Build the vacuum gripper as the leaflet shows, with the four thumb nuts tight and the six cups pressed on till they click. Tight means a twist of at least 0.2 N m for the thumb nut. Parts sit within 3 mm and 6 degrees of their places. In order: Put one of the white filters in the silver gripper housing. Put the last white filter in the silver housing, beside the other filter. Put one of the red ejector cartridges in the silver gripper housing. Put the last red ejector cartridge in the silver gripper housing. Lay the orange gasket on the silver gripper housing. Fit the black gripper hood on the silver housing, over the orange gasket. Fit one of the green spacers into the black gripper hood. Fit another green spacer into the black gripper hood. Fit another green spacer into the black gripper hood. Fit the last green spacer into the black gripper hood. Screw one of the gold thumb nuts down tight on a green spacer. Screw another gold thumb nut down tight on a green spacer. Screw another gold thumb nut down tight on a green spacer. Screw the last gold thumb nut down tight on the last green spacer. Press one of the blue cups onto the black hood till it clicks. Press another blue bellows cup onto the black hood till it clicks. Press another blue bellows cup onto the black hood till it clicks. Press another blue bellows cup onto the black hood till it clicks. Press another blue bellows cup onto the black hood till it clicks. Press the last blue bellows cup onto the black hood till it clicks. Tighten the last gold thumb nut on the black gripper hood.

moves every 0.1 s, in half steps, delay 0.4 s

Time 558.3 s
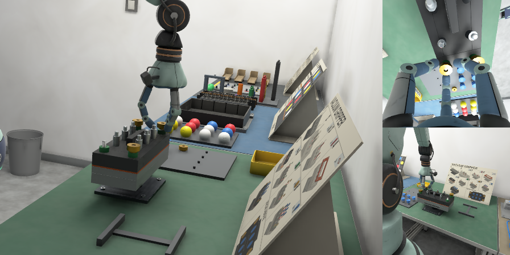C514 R488565521500600500436501577034t500475646i522512646m478512647e426443514

Rt500499499i496498500m501500499
R500500500500500500500t500506498i496498498m506497497
Rt500513496i490494494m513494493
R500500500500508500500t500514495i488493493m516492492
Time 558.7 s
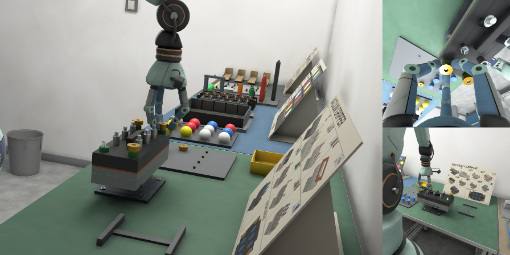C514 R488565521500600500401500516025t500479647i518510646m483510647e426443513

R500500500500550500500t500512495i488492493
R498500499500594500500i487492493m515491492
R498500499499614502500t500513494i484491491m517490490
R497500500499618502500t500515493i483491490m518489489
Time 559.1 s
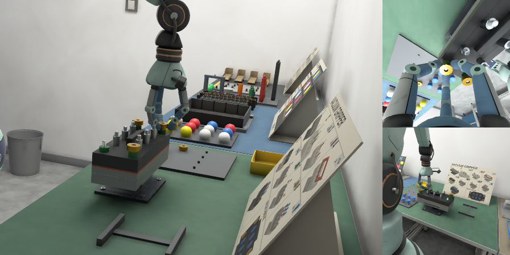C514 R488565521500600500401500513021t500481647i516509646m484509647e426443514

R497500500500618500500t500516492i482490489m519489488
R497500500500616500500
R497500500499618502500
R497500500499618502500
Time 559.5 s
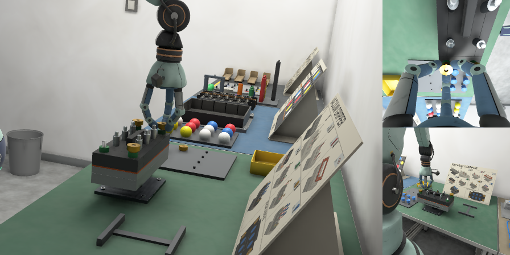C514 R489565521500600500433500574020t500481647i516509646m485508647e426443514

R497500500500618500500
R497500500500616500500
R499500502499618502500
R499500502499618502500
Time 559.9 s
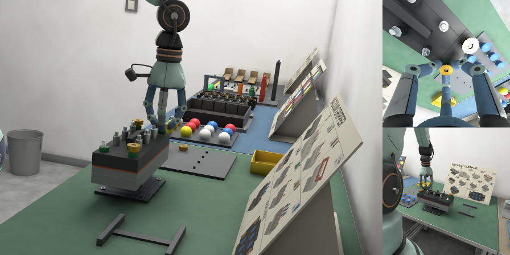C514 R489565521500600500516500599020t500482646i515509646m484508647e426443514

R499500502500618500500
R499500502500616500500
R499500502500618500500
R499500502500618500500
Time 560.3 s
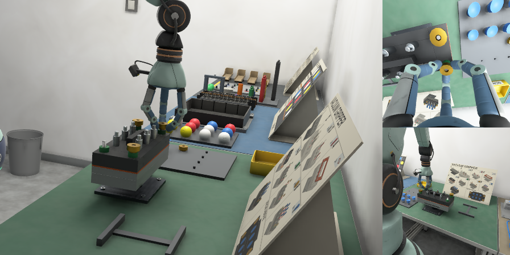C514 R488565521500600499587500549020t500482646i515509646m485508646e426443514

R499500502500616500500
R499500502500618500500
R500500500500618500500
R500500500500616500500
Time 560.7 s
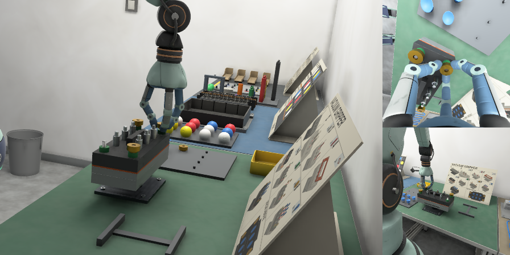C514 R488565521500600500593500462020t500482646i516509646m485508646e426443514

R500500500497618500500
R500500500497620500500
R500500500500620500500
R500500500500618500500t500511495i486491492m515492492
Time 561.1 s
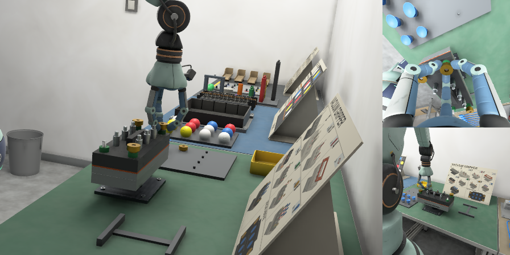C514 R488566521500600501529501404020t500482646i516509646m485508646e426443513

R500500500500618500500t500504499i495497498m505497498
R500500500498608499500t500499500i501501500m499501500
R498500499499568502500t500497500i502502500m497501500
Rt500496500i504503500m496502500
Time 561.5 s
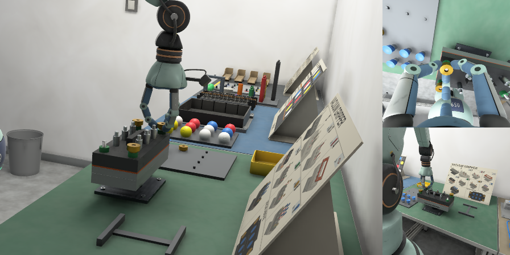C514 R488566521500600501442500418020t500482646i516509646m485508646e426443514

R500500500500504500500
R500500500t500498499i502501500
Rm498501500
R500500500500490500500
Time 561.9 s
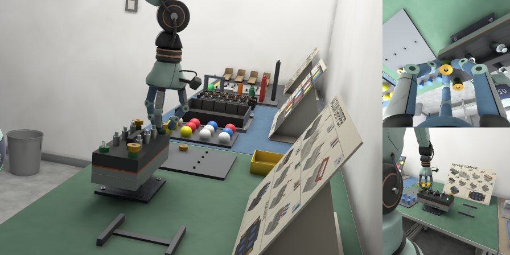C514 R488565521500600500405500469025t500478647i518510646m483510647e426443514

R500500500500450500500i501501500
R500500500500406500500t500500501m499501500
R500500500500386500500
R500500500503382500500t500499501
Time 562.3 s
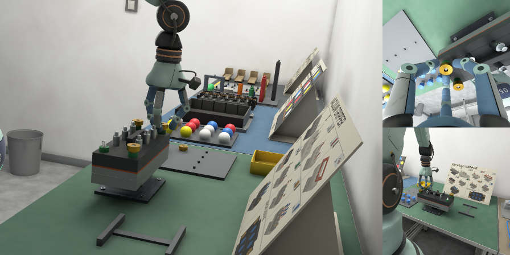C514 R488565521500600500405500469030t500476646i520511646m480511647e426443514

R500500500503382500500
R500500500500382500500
R500500500500382500500
R500500500500380500500
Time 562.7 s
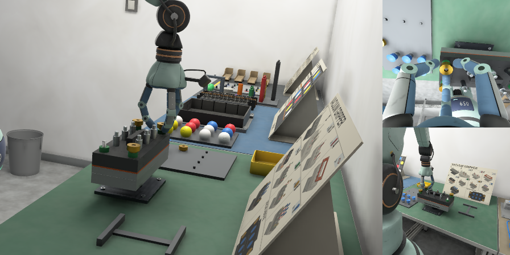C514 R488565521500600500448500415033t500476647i521512646m479512647e426443514

R500500500500382500500
R500500500502382501500
R501500498502382501500
R501500498502382501500m499501500
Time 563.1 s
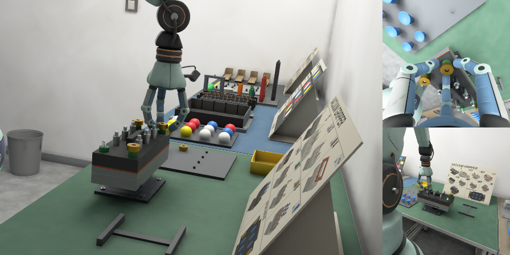C514 R488565521500600500534500406033t500475647i521512646m479512647e426443514

R500500500501384498500
R500500500501382498500
R500500500500382500500
R500500500500380500500
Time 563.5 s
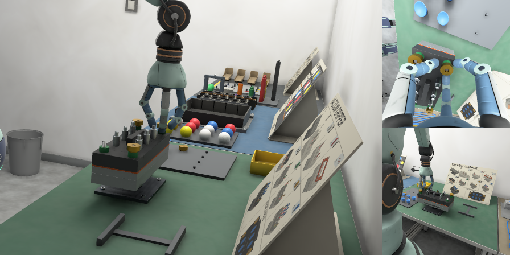C514 R488565521500600500595500468033t500475647i521512646m479512647e426443514

R500500500500384500500
R500500500500382500500
R500500500500382500500
R500500500500384500500
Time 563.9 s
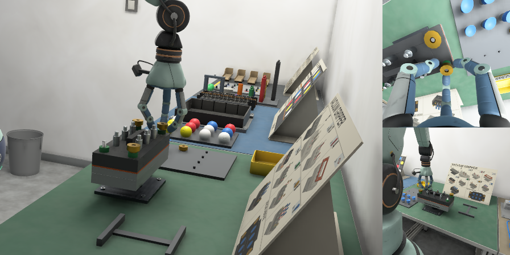C514 R488565521500600500584500555034t500475647i521512646m478512647e426443514

R500500500500382500500
R500500500500382500500
R500500500500382500500
R500500500500382500500t500506500i497498501m504498500
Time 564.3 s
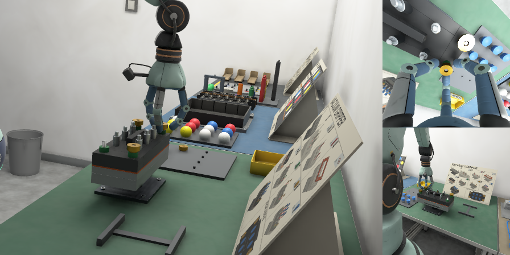C514 R488565521501600500520500598034t500475647i521512646m478512647e426443514

R500500500500382500500
R500500500500392500500t500506500i496498500m504498500
R499500502500434500500t500501500i495497500m504497500
R499500502500476500500i495497499m504497500
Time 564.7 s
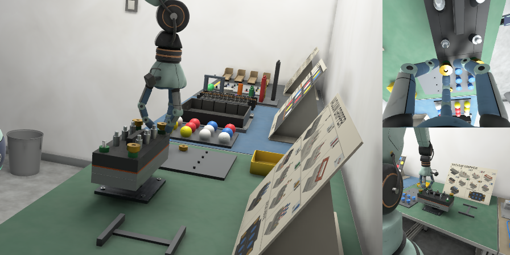C514 R488565521501600500428500569033t500475647i521512646m478512647e426443514

Rt500500499i495497500m505497500
Rt500506498i495497498m505498498
R500500500500510500500t500513495i489493494m511494494
R500502500500550500500t500518492i482490488m518490488
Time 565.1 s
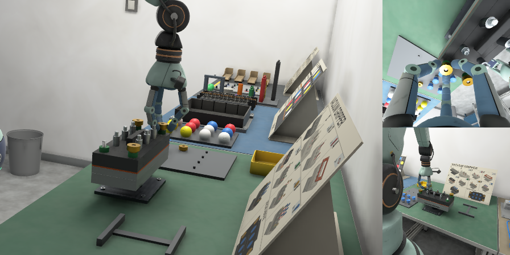C514 R488565521500600500401500513024t500480647i517510647m483510647e426443514

R500500500500594500500i481489488m518489489
R500500500500614500500
R500500500500618500500i483489489
R500500500500618500500
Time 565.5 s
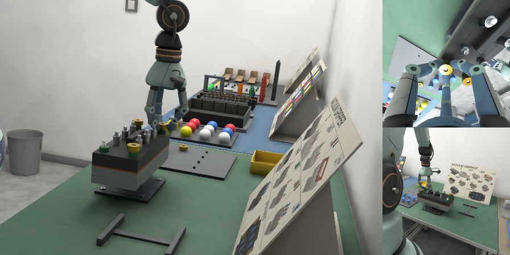C514 R488565521500600500402500520021t500481647i516509647m484509647e426443514

R498500499499618502500
R498500499499618502500
R498500499500620500500
R498500499500618500500
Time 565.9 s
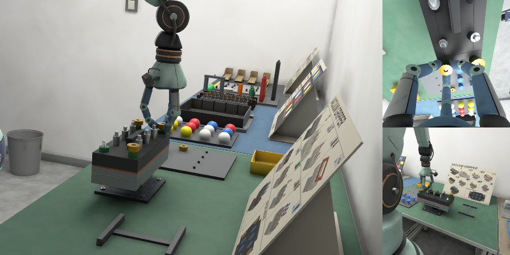C514 R488566521501600500451500587020t500481647i515509646m485509646e426443514

R498500499500618500500
R498500499500618500500
R497500500500618500500i483488489m516487489
R497500500499616502500
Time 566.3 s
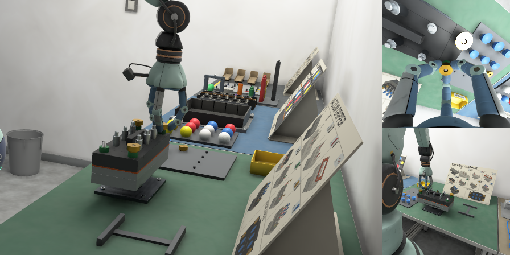C514 R489566521501600500537500593020t500482647i514509646m485510646e426443514

R497500500499616502500
R497500500500618500500
R497500500500620500500
R497500500500620500500
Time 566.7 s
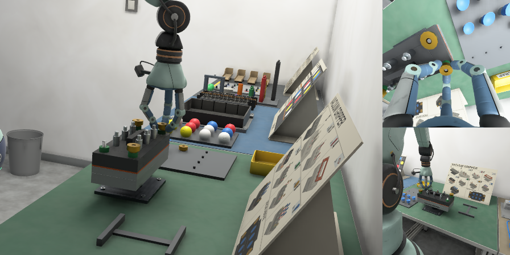C514 R489566521500600500592500538020t500482647i515509646m485510646e426443514

R497500500500618500500
R497500500500616500500
R499500502500616500500
R499500502497616500500
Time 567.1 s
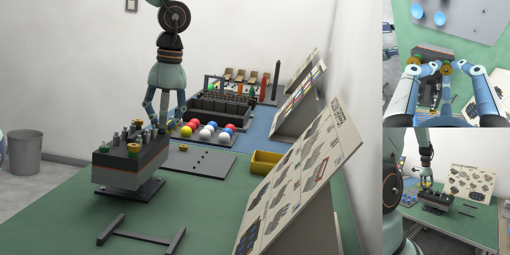C514 R489566521500600500588500452020t500482646i515510646m484509646e426443514

R499500502497618500500
R499500502500620500500
R499500502500620500500t500512495i487490493m513490493
R499500502500616500500t500504499i495497498m504497498
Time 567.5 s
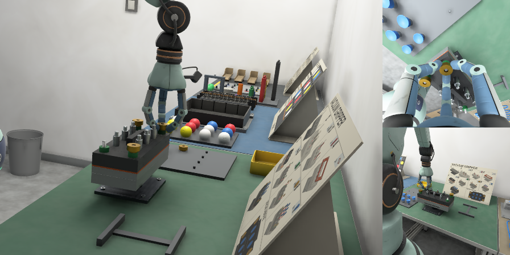C514 R488566521500600501507501400020t500482647i515509646m485509646e426443513

R499500502498608499500t500499500i501501500m499501500
R500500500499568502500t500497500i502502500m497501500
Rt500495500i503503500m495502500
R501500498500504500500t500495499i504504499m494502500
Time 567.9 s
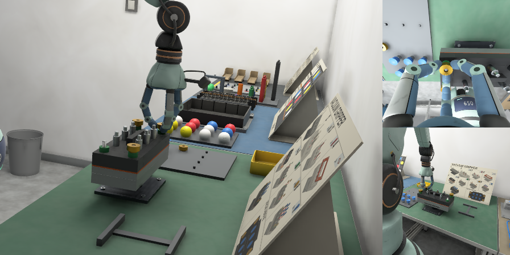C514 R488566521500600501425500433020t500482647i516509647m485509646e426443513

R500500500i504502499m496502500
Ri502501500
R500500500500492500500i502501501
R500500500500456500500
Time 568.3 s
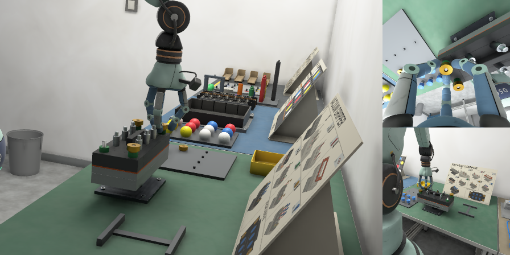C514 R488566521500600500405500469028t500477647i519511647m481511646e426443514

R500500500500418500500
R500500500500402500500
R500500500500400500500
R500500500502398501500
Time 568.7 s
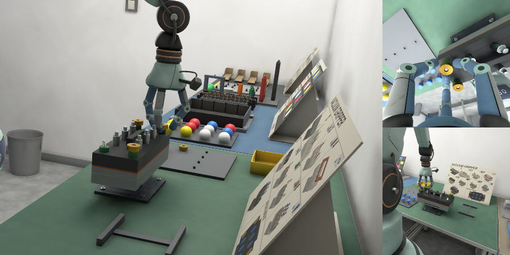C514 R488566521500600500407500463034t500474646i521512646m478513646e426443514

R500500500502398501500
R500500500501400498500
R500500500501398498500t500504500i495497500m504498500
R500500500502398501500
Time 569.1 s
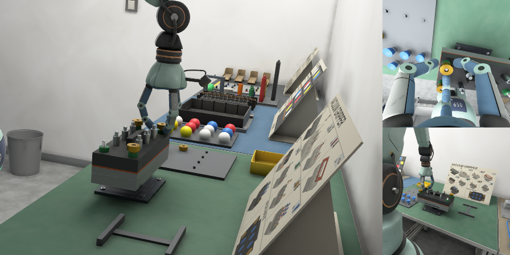C514 R488566521500600500457500410034t500474646i522512647m478513646e426443514

R500500500502404501500t500504501
R501500498500440500500t500504500i495497499m504498500
Rt500505500i500499499m504498500
R499500502500498500500t500505500m504498501
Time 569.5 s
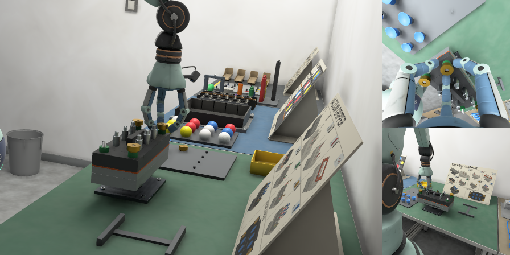C514 R488566521500600500532500405030t500476646i520511647m480512646e426443514

Rt500501500i498498499m501499500
R500500500500502500500t500508496i486491494m510493494
R500502500500514500500t500514492i479487488m518488488
R500500500500528500500t500516492i477487487m520487487
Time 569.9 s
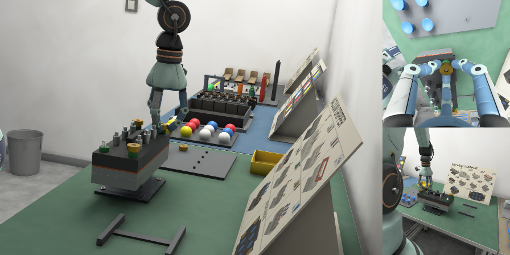C514 R488566521500600500563500423023t500481647i518511647m483510647e426443514

R499500502500536500500t500516491i477487486m520487486
R499500502500536500500t500517491i476487485m520486486
R500498500500536500500t500518490i475486484m521484485
R500498500500536500500t500520489i472485482m523482483
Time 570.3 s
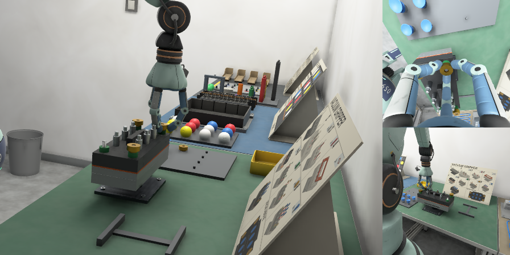C514 R488566521500600500557500418020t500483646i516510646m485510646e426443514

R500498500500536500500t500521488i470485480m524481481
R500498500500536500500
R500498500500534500500i470486480m523481482
R500498500500536500500
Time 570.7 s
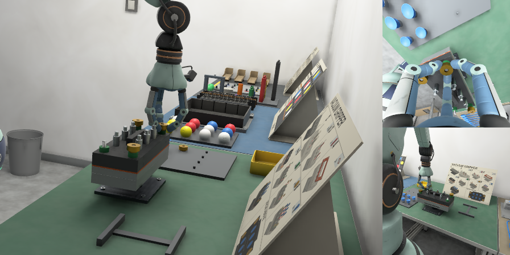C514 R488566521500600500533500406019t500483646i516509646m487511646e426443514

R500498500500536500500
R500498500499536502500i469487480m522479482
R500498500499536502500
R502498501500534500500i468489480m520478482
